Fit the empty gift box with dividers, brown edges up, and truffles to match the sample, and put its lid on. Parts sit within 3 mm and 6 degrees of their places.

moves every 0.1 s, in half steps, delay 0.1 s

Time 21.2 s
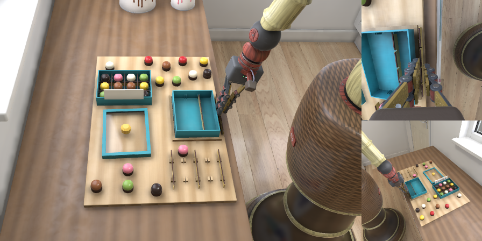C547 R547720472474596498596526508008e608560459

hold
hold
hold
R500498500
R498498502
hold
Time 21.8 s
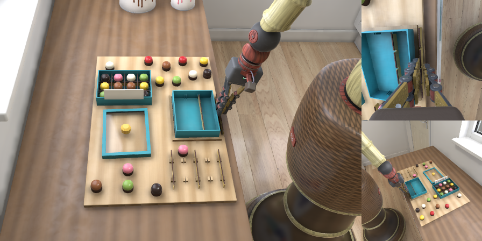C547 R546721472474596498596526508008e608560459

hold
hold
R502502500
R502506500
R502508500
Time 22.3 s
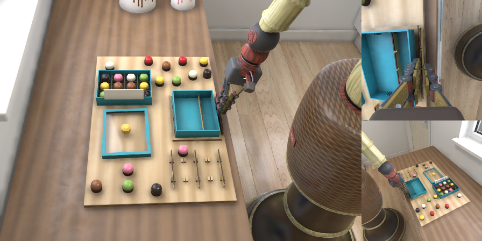C547 R546722472474596498596526508008e608561459

R502508498
hold
hold
hold
R502498502502500500492
hold
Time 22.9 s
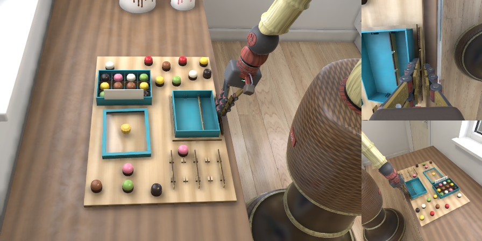C547 R546723472474596498596526508008e607562459

R502498500500500500500
hold
hold
hold
hold
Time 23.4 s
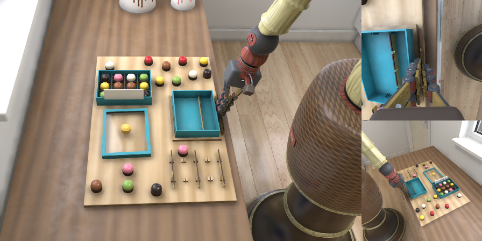C547 R546723472474596498596526508001e607562459

hold
hold
hold
R504490500
R506482501
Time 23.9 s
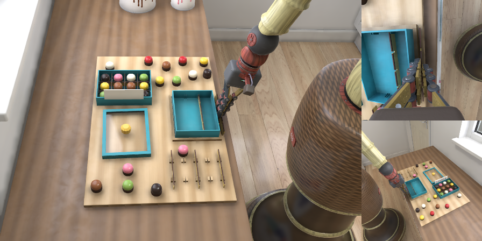C547 R546722472474596498596526508001e608562459

R510468501
R510458501
R502450500500500498500
R490450499499500494500
R472458495499500490500
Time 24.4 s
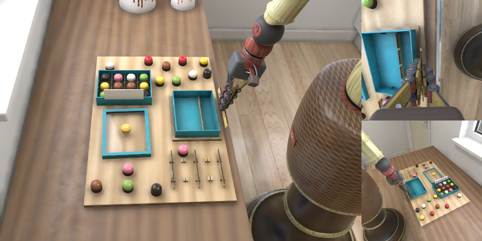C547 R547712472475597498596525508001e607551459

R458468494497500486500
R450474493497500486500e423472511
R436480492496498482500
R423484491498498480500e426514499
R419502490498500478500
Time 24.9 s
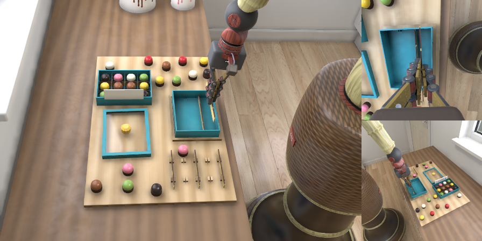C547 R532706470489599496599511509001e587545461

R425518491498500480500
R448522493497500488500
R474518496498500496500
R494508499
R502502500
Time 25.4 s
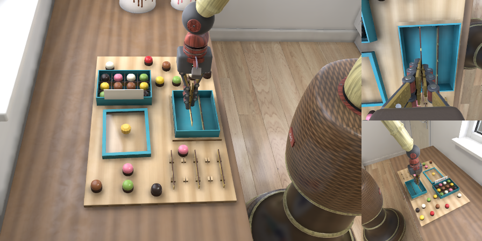C547 R520711468500600495600500508001e575553461

hold
hold
hold
R500502500
R502506500
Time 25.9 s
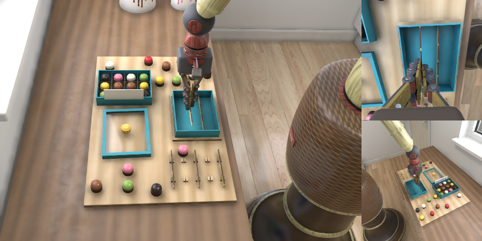C547 R520712468499600495600501508001e574553461

R502510502
R502510502
R502510502
R502508500502500498500
R502510500506500499500
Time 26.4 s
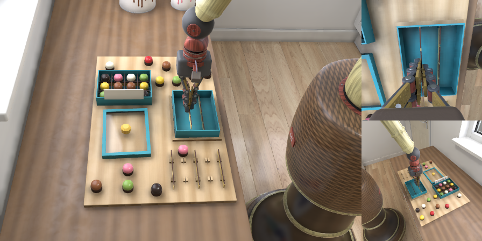C547 R520715468500600496600500508001e572555461

R502512498508500501500
R502512498508500503500
R502510498
R500506500
hold
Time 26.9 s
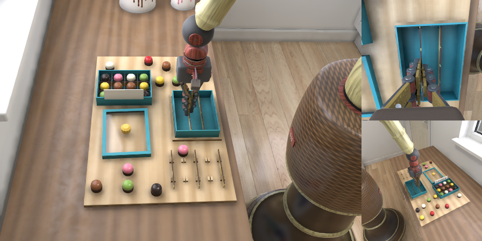C547 R520718468499600500600501508001e571557460

R496500502
R496500500500498500500
R500502500
R502504500
R504502500
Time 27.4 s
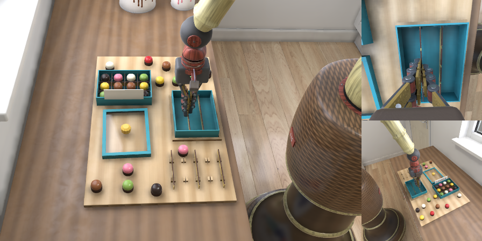C547 R519719468499600501600500509001e570558459

hold
hold
hold
R502504500
R502510500
R502512500
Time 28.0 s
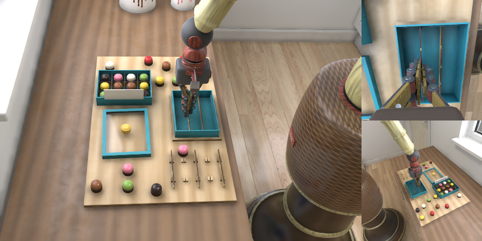C547 R519720468499600501600501509001e569559460

R500506502500500502510
R502502502500500502503
R502498500500500500500
hold
hold
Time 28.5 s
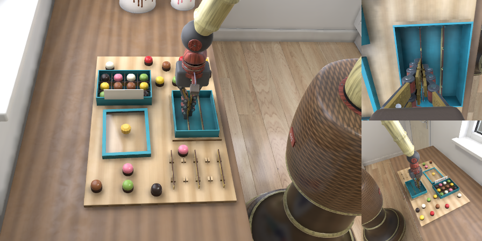C547 R519722468499600501600501509011e568560460

hold
hold
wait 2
R502486500
R502472498500500500505
R503452488498500500500
